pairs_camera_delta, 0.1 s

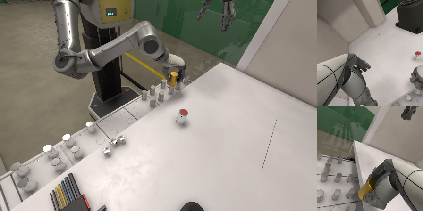R 68 -128 677, -1 60 80, 97 -18 14, 27, tips 15 29 134, 23 72 135, 6 72 135, -11 66 132. L 213 -338 588, -12 68 72, -73 -56 40, 104, tips 9 10 133, 25 -112 135, 6 -113 135, -11 -113 131. Camera 1378, 12 -68 -72

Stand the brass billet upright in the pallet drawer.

R: position x=-50 y=+12 z=+19 rotation rx=+0.9 ry=-3.2 rz=-2.4 grip=-15 thumb thumb_x=+2 thumb_y=+41 thumb_z=-18 index index_x=-2 index_y=-26 index_z=-10 middle middle_x=+0 middle_y=-14 middle_z=-5 | L: position x=-1 y=+0 z=+0 rotation rx=-0.1 ry=+0.0 rz=-0.1
